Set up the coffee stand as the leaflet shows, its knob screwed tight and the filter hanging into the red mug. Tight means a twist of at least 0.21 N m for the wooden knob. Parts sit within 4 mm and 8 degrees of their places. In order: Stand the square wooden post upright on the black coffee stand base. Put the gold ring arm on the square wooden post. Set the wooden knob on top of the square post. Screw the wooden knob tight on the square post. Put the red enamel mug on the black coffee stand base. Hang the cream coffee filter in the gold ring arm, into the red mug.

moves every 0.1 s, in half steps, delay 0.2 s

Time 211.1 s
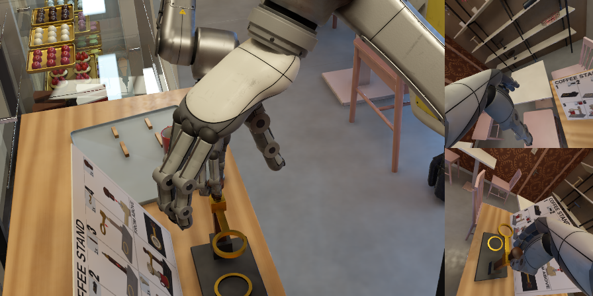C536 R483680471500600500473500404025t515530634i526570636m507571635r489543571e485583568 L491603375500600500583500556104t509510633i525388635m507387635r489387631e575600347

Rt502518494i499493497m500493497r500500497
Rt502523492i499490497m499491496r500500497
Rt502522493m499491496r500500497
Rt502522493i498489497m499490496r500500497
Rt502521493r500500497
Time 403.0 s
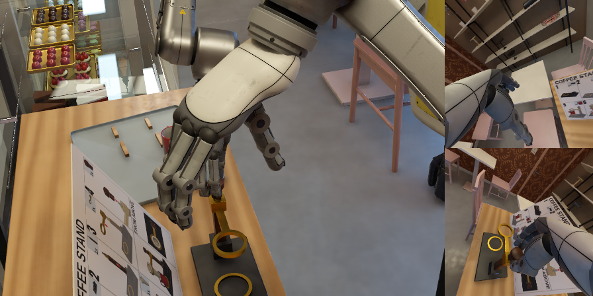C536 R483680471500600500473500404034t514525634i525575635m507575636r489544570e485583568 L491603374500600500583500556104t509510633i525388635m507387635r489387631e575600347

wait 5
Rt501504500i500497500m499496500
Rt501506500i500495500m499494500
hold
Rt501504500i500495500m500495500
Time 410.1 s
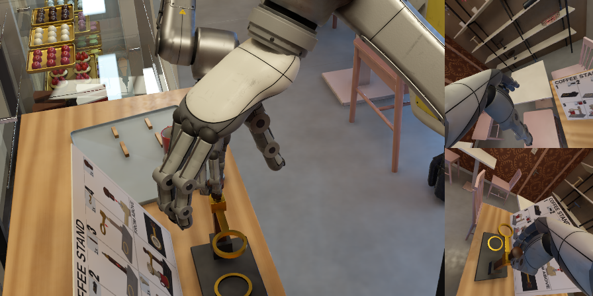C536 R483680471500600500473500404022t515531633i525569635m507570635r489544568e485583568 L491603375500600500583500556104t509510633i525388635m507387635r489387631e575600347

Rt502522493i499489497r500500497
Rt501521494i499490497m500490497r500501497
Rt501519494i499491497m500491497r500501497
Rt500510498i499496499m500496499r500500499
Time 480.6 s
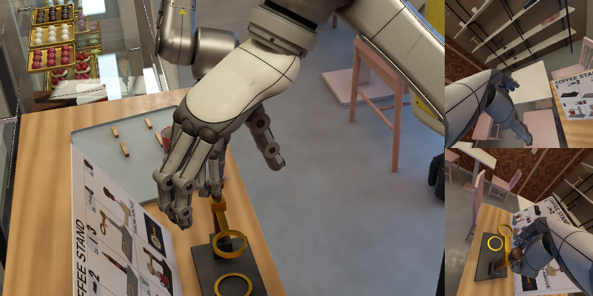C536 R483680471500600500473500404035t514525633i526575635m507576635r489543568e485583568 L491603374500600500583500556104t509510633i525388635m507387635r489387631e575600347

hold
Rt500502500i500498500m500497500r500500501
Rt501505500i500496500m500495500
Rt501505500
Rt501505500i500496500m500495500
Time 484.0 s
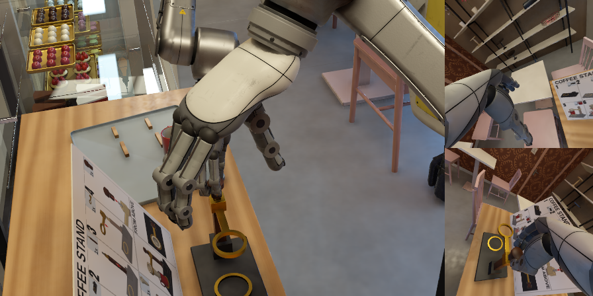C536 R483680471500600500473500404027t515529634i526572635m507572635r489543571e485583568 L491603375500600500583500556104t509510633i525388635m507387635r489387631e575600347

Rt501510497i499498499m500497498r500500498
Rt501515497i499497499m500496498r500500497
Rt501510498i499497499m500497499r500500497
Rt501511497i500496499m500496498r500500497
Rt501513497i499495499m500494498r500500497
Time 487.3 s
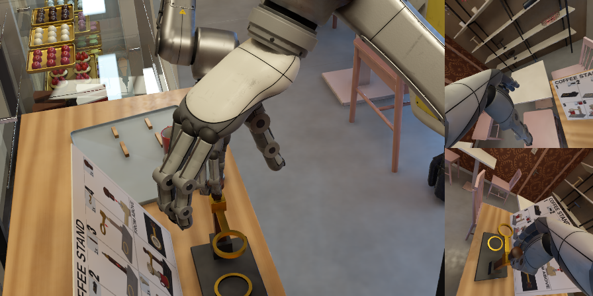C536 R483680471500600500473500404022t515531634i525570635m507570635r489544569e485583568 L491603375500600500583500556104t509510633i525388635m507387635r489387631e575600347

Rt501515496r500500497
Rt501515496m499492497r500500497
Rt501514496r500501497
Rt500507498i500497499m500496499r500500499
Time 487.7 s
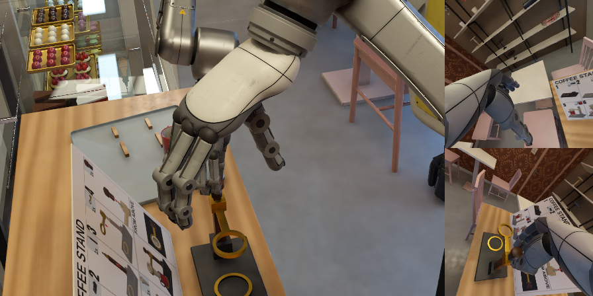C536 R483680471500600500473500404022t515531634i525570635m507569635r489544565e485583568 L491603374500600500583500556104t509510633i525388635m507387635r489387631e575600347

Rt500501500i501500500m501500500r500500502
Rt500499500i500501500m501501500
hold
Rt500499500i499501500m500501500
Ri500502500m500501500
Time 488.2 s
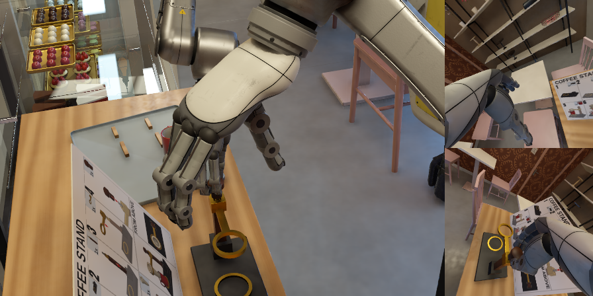C536 R483680471500600500473500404026t515529634i525571635m507571635r489544566e485583568 L491603374500600500583500556104t509510633i525388635m507387635r489387631e575600347

Rt499496500i500505500m500505500
Rt499496500m500506500r500500502
Rr500500504
Rt500499500
Ri501501500r500500503
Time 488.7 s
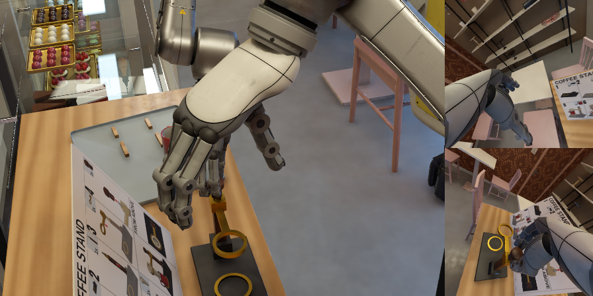C536 R483680471500600500473500404035t514525634i525575635m507576635r489544568e485583568 L491603374500600500583500556104t509510633i525388635m507387635r489387631e575600347

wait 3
Rt501504500i500498500m500497500
Rt501505500i500496500m500495500
Rt501505500
Rt501504500i500496500m500495500
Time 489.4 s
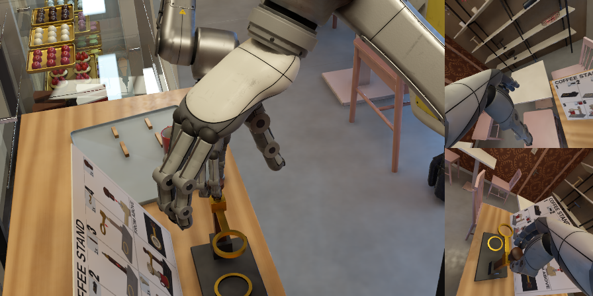C536 R483680471500600500473500404033t515527634i526575635m507576635r489544571e485583568 L491603374500600500583500556104t509510633i525388635m507387635r489387631e575600347

Rt500499500i500496500m500496500
Rt500501500i500501500m499500500
Rt501509498i499498500m499497499r500500499
Rt501515496i499496499m499495498r500500497
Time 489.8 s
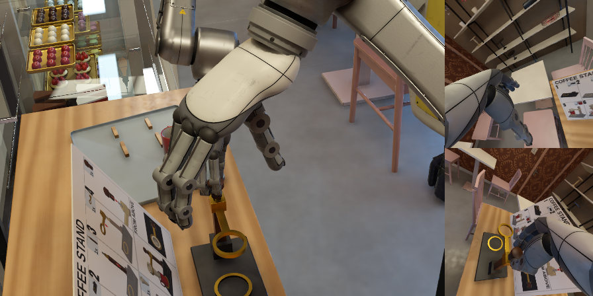C536 R483680471500600500473500404026t515529634i526571635m507571636r489544571e485583568 L491603375500600500583500556104t509510633i525388635m507387635r489387631e575600347

Rt501511497i499496499m500496498
Rt501512497i499495499m500494498r500500497
Rt501514497i499494499m500493498r500500497
Rt501516495i499493498m500492497r500500497
Rt501516495r500500497
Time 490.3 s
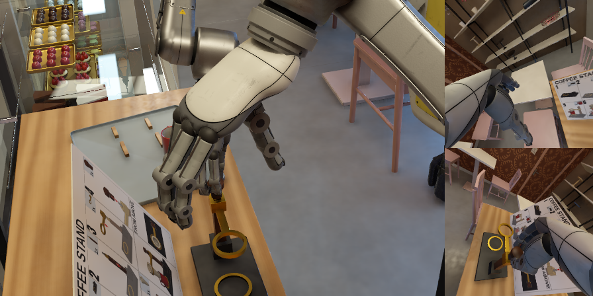C536 R483680471500600500473500404023t515531634i525570635m506570635r489544567e485583568 L491603375500600500583500556104t509510633i525388635m507387635r489387631e575600347

Rt500508498i500497499m500496499r500500499
Rt500499500i500501500m500501500r500500502
hold
Ri500501500m500501500
Rt500499500i500501500m500501500
Ri500502500m500502500
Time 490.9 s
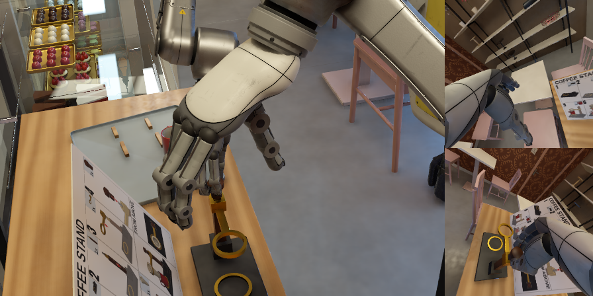C536 R483680471500600500473500404026t515529634i525571635m506571635r489544567e485583568 L491603374500600500583500556104t509510633i525388635m507387635r489387631e575600347

Rt499496500i500505500m500505500
Rt499495500m500505500r500500502
Rt499497500r500500503
Rr500500503
Rr500500502
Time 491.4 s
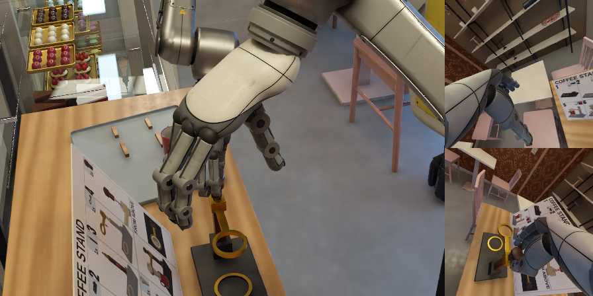C536 R483680471500600500473500404035t514525634i525576635m507576635r489544569e485583568 L491603374500600500583500556104t509510633i525388635m507387635r489387631e575600347

Ri500501500
Rr500500501
hold
Rt501504500i500497500m500497500
Rt501505500i500496500m500495500
Rt501505500
Rt501504500i500496500m500495500
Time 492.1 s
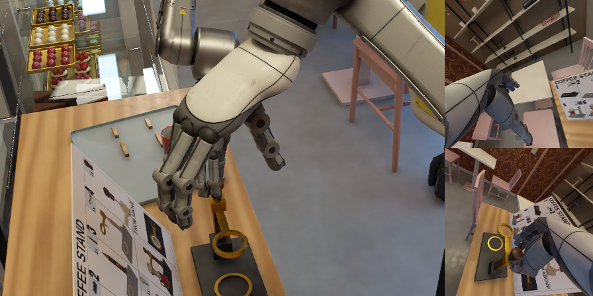C536 R483680471500600500473500404033t515527634i525575635m507575635r489544571e485583568 L491603374500600500583500556104t509510633i525388635m507387635r489387631e575600347

Rt500499500i500496500
hold
Rt501508498m500497498r500500499
Rt501515497i499497499m500495498r500500497
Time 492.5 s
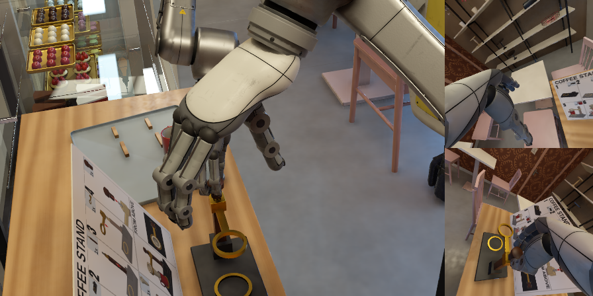C536 R483680471500600500473500404026t515529634i525570635m507570635r489544571e485583568 L491603375500600500583500556104t509510633i525388635m507387635r489387631e575600347

Rt501512497i499498499m500496498
Rt501512497i499496499m500495498r500500497
Rt501513496i499495498m500493497r500500497
Rt501514496i499494498m500492497r500500497
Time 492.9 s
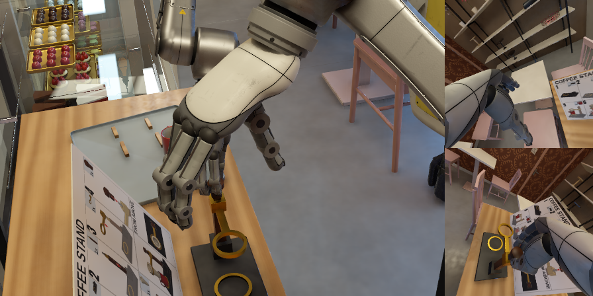C536 R483680471500600500473500404023t515531634i525570635m507570635r489544568e485583568 L491603375500600500583500556104t509510633i525388635m507387635r489387631e575600347

Rt501516496i499493498m500491497r500500497
Rt500508498i500497499m500496499r500500499
Rt500501500i500500501m500501500r500500502
Rt500499500i500501500
Ri500501500m500501500
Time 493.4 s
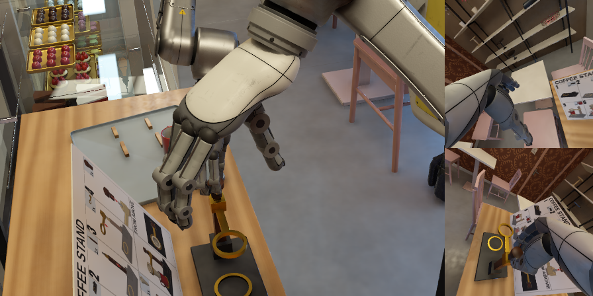C536 R483680471500600500473500404025t515529634i525571635m507571635r489544567e485583568 L491603375500600500583500556104t509510633i525388635m507387635r489387631e575600347

Rt500499500i500502500m500501500
Ri500502500m500502500
Rt500497500i500504500m500504500
Rt500497499i500502500
hold
Rt500498500i500501500m500502500r500500502
Ri500502500r500500503
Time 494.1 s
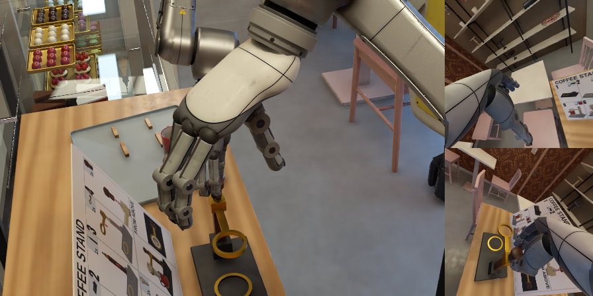C536 R483680471500600500473500404032t515527634i525574635m507574635r489544567e485583568 L491603374500600500583500556104t509510633i525388635m507387635r489387631e575600347

Rr500500503
Rr500500502
hold
Rt500503500i500498500m500497500r500500501
Rt501504500i500496500m500496500
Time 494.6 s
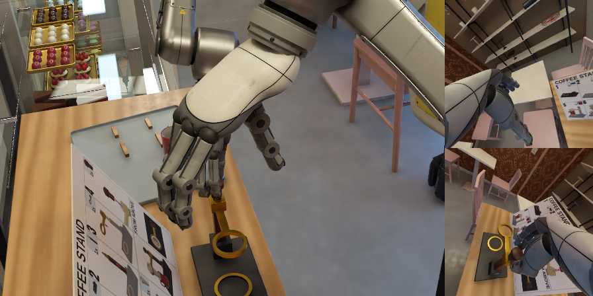C536 R483680471500600500473500404035t514525634i525576635m507576635r489544571e485583568 L491603374500600500583500556104t509510633i525388635m507387635r489387631e575600347

Rt501504500m500496500
Rt501504500i500496500m500496500
Ri500496500m500496500
Rt500499500i500501500m500501500
Rt500508498i500498499m500497499r500500499
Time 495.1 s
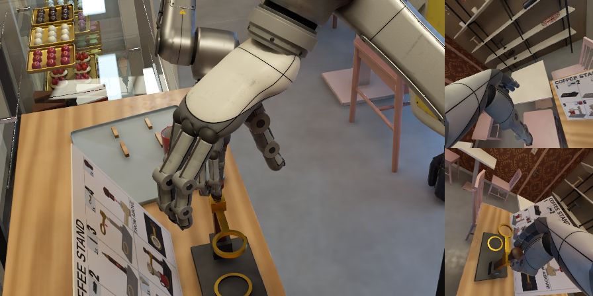C536 R483680471500600500473500404026t515529634i525571635m507571635r489544571e485583568 L491603375500600500583500556104t509510633i525388635m507387635r489387631e575600347

Rt501517495i499494498m500493497r500500497
Rt502523493i499490497m499490496
Rt502521493r500500497
Rt502521493i499490497m499489496r500500497
Rt501518495i499492498m500491497r500500497
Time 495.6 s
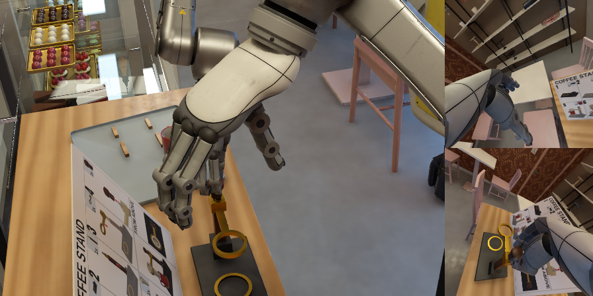C536 R483680471500600500473500404022t516532633i525570634m506570634r489544568e485583568 L491603375500600500583500556104t509510633i525388635m507387635r489387631e575600347

Rt500514497i499494499m500493498r500500497
Rt500514496r500501497
Rt501514496r500501497
Rt500507498i500497499m500497499r500500499
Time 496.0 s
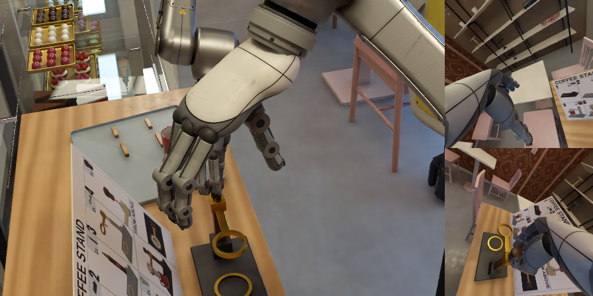C536 R483680471500600500473500404022t515531634i525569635m506569635r489544564e485583568 L491603375500600500583500556104t509510633i525388635m507387635r489387631e575600347

Rt500501500i500500499m500500499r500499502
Rt500499500i500501500m500501500
hold
Ri500501500m500501500
Rt500499500i500501500m500501500
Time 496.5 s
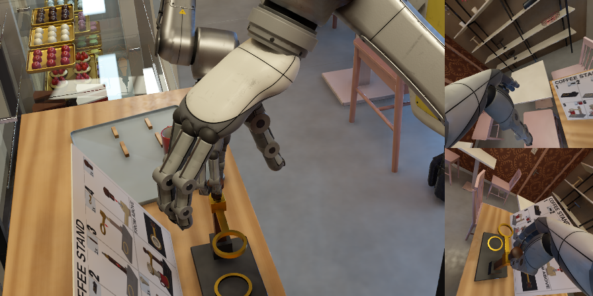C536 R483680471500600500473500404026t515529634i526571635m506571635r489544565e485583568 L491603374500600500583500556104t509510633i525388635m507387635r489387631e575600347

Rt499497500i500504500m500505500
Rt499496499i500503500m500504500
hold
Rt500498500i500502500m500501500r500500503
Rr500500504
Ri500502501m500501501r500500505
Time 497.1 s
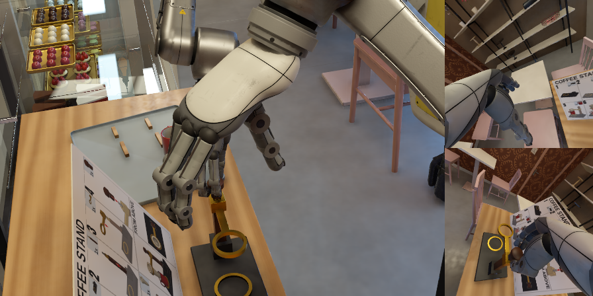C536 R483680471500600500473500404033t515525633i526574635m506575635r489544565e485583568 L491603374500600500583500556104t509510633i525388635m507387635r489387631e575600347

hold
Rr500500502
Rt500503501i500497500m501497500r500500501
Rt501504501i500494500m501494500
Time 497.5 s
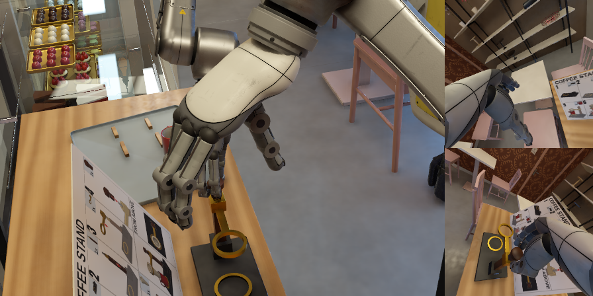C536 R483680471500600500473500404036t514525634i526576636m506576636r489544571e485583568 L491603375500600500583500556104t509510633i525388635m507387635r489387631e575600347

Rt501505500
Rt501506500i500495500m500495500
Rt501507498i500497499m499497498
Rt501515496i499494498m499493497r500500497
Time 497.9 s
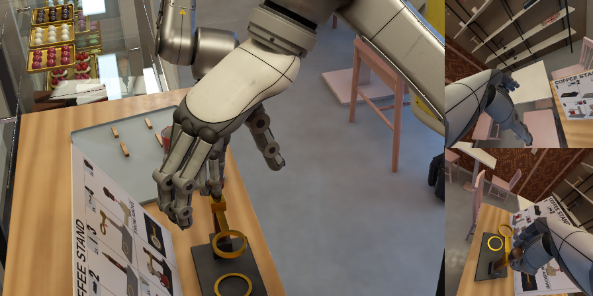C536 R483680471500600500473500404027t515529634i526571636m507571636r489544571e485583568 L491603374500600500583500556104t509510633i525388635m507387635r489387631e575600347

Rt502519494i499492497m499491496
Rt501517495m500492497r500500497
Rt501514496i499494498m500494498r500500497
Rt501513497r500500497
Rt500513497r500500497
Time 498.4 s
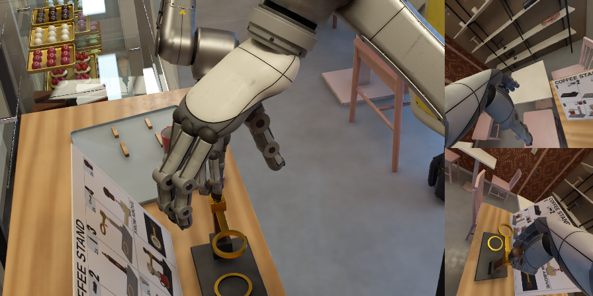C536 R483680471500600500473500404022t515531634i526569635m506570635r489544568e485583568 L491603375500600500583500556104t509510633i525388635m507387635r489387631e575600347

Rt500513497r500501497
Rt500513497i499495499r500501497
Rt500506498i499497499m500497499r500500499
Rt500500499i500499500m500499500r500499502
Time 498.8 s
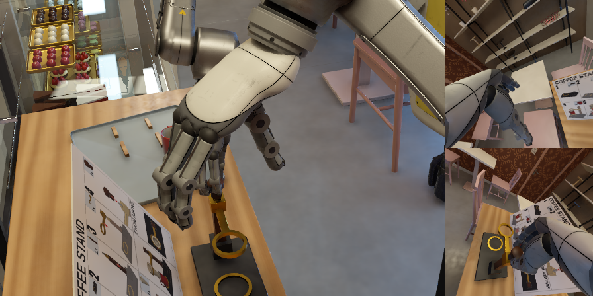C536 R483680471500600500473500404022t515531634i526569635m506570635r489544564e485583568 L491603375500600500583500556104t509510633i525388635m507387635r489387631e575600347

Rt500499500i500501500m500501500
hold
Rt500500501i500502500m500502500
Rt500499500
Rt499496500i500505500m500505500
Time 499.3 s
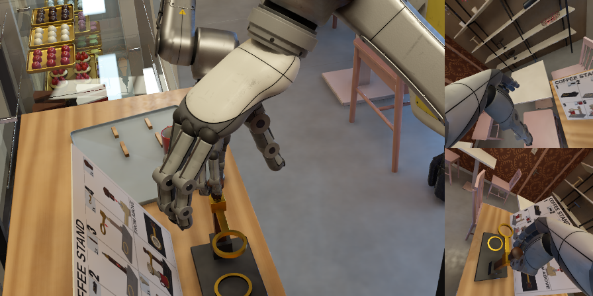C536 R483680471500600500473500404027t515529635i526571635m506571635r489543565e485583568 L491603374500600500583500556104t509510633i525388635m507387635r489387631e575600347

Rr500500503
Ri500504500r500500504
Rr500500505
Rm500501500
hold
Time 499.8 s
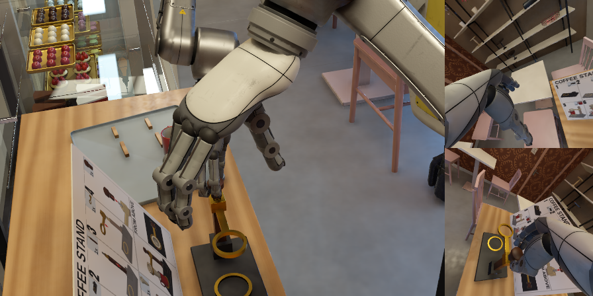C536 R483680471500600500473500404035t514525634i526576635m506576635r489543569e485583568 L491603374500600500583500556104t509510633i525388635m507387635r489387631e575600347

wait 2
Rt501505500i500498500m500497500
Rt501506500i500496500m500495500
Rt501506500
Rt501504500i500496500m500495500
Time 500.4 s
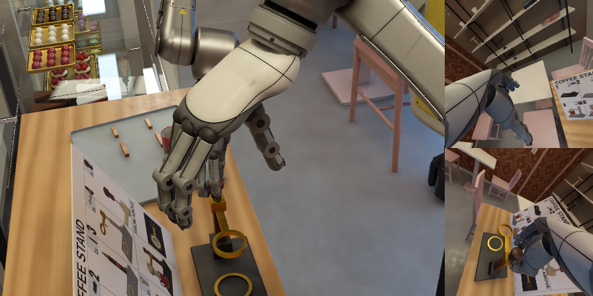C536 R483680471500600500473500404032t515527634i526575635m507575635r489543571e485583568 L491603374500600500583500556104t509510633i525388635m507387635r489387631e575600347

Rt500500499i500496500m500496500
Rt500505499i500499500m500499500
Rt501515496i499496499m500495498r500500498
Rt502524493i498493497m500492496r500500497
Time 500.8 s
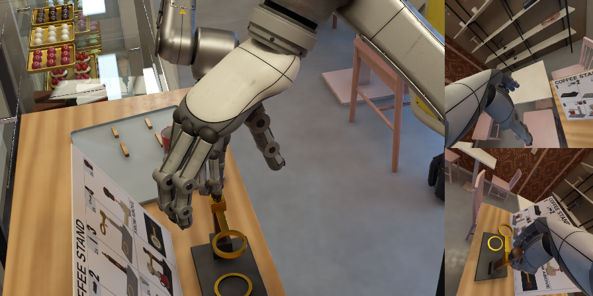C536 R483680471500600500473500404025t515529634i526570635m507570636r489543571e485583568 L491603375500600500583500556104t509510633i525388635m507387635r489387631e575600347

Rt502523492i498492497m500491495r500500497
Rt502522493i499491497m500490496r500500497
Rt501514496i500494499m500493498r500500497
Rt501517495i499492498m500491497r500500497
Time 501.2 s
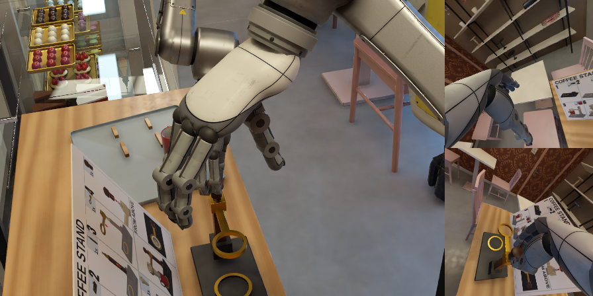C536 R483680471500600500473500404022t516533634i525570634m507570634r489543567e485583568 L491603375500600500583500556104t509510633i525388635m507387635r489387631e575600347

Rt501520494i499491498m499490497r500501497
Rt501510497i499496499m500495498r500500499
Rt500501500i500501500m500501500r500500502
Rt500499500
Ri500501500m500501500
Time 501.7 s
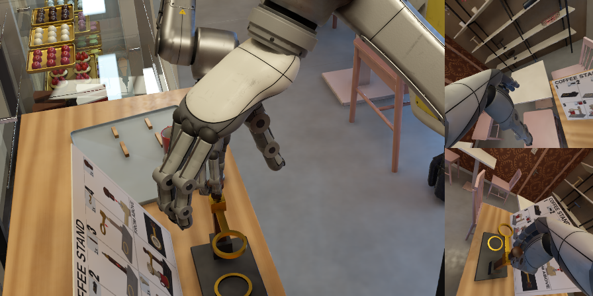C536 R483680471500600500473500404022t516532634i526570635m506570635r489544564e485583568 L491603375500600500583500556104t509510633i525388635m507387635r489387631e576600347

Ri500501500m500501500
Rt500500499i500502500m500502500
Rt500497500i500504500m500504500
Rt499497500i500503500
Ri500501500
Rt500498500i500501500r500500502
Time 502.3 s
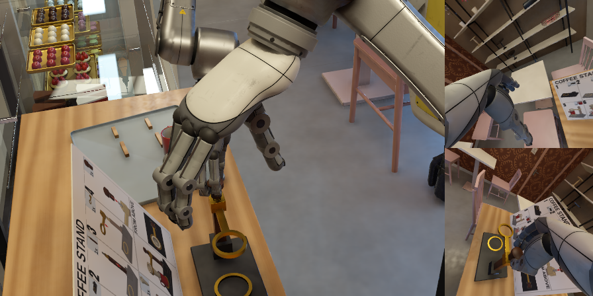C536 R483680471500600500473500404029t515529634i526573635m507574635r489544566e485583568 L491603374500600500583500556104t509510633i525388635m507387635r489387631e575600347

Rt500498500m500501500r500500503
Ri500502500r500500504
hold
hold
Rt501504500i500498500m500497500r500500501
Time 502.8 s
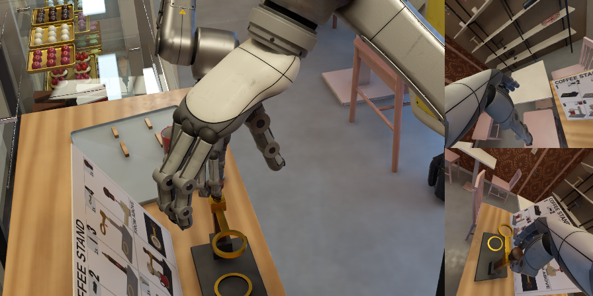C536 R483680471500600500473500404035t514525634i526576635m507576635r489544570e485583568 L491603374500600500583500556104t509510633i525388635m507387635r489387631e575600347

Rt501505500i500497500m500495500
Rt501505500
Rt501504500i500497500m500495500
Rt500499500i500497500
Ri500497501m500499500
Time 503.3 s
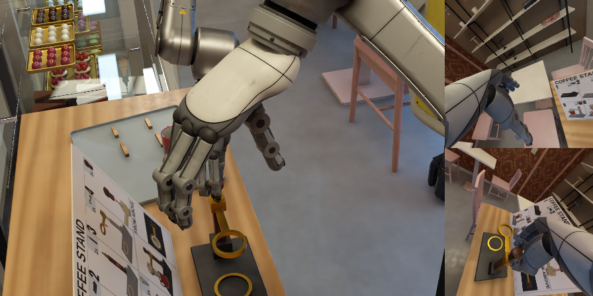C536 R483680471500600500473500404028t515529634i526573635m507572635r489544571e485583568 L491603375500600500583500556104t509510633i525388635m507387635r489387631e575600347

Ri500497501
Rt501508499i499499500m500497499r500500499
Rt501513497i499497498m500494498r500500497
Rt501513497m500494498
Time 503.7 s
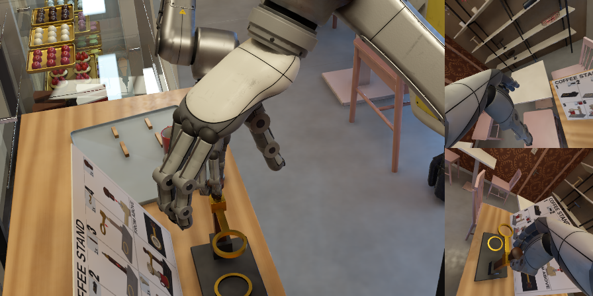C536 R483680471500600500473500404027t515528634i526570636m507571635r489544571e485583568 L491603374500600500583500556104t509510633i525388635m507387635r489387631e575600347

Rt501512497i500496499m500493498r500500497
Rt500506499i500498500m500496499r500500499
Rt500499500i500500501m499500500r500500502
Rt500499500i500501500m500501500
